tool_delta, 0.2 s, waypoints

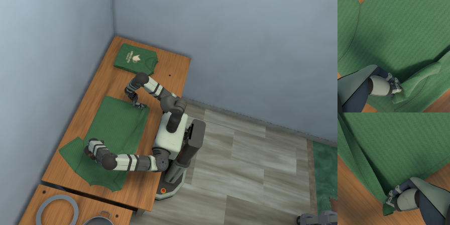R 58 1639 916, 89 41 -22, -40 91 10, 0, tips 13 34 104, 19 43 106, 3 41 106, -10 38 102. L -158 1629 465, 83 51 -21, 50 -86 -11, 0, tips 13 -34 106, 18 -44 106, 4 -42 106, -10 -38 103. Base. Camera 1693, 14 87 47, 99 -16 0

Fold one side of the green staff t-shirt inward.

R499505494506500500500t506539473i495472484m502488492r500500500 L500488499491500500500t506456470i496527485m501514491r500499500
